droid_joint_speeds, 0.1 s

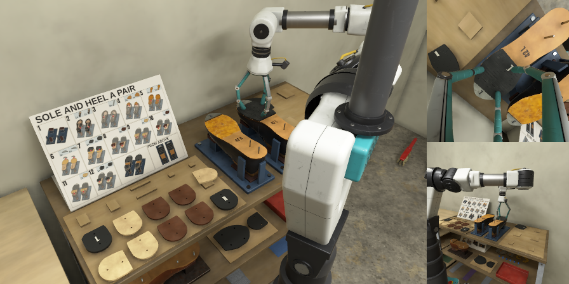R joints 44 94 -47 109 -90 84 109, 375 -460 139, 0 0 -100, 5 100 0, 74, tips 0 -44 200, 38 22 199, -37 22 199. Torso joints 364. Base. Camera -67 510 823, 42 -66 -62, -84 -54 0

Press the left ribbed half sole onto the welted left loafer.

[0.01, 0.00, 0.01, -0.01, 0.01, 0.02, -0.01, 0.58, 0.000, 0.000, 0.000, 0.000, 0.000, 0.000, 0.000, 0.000, 0.000, -0.001, 0.000, 0.000, 0.00]
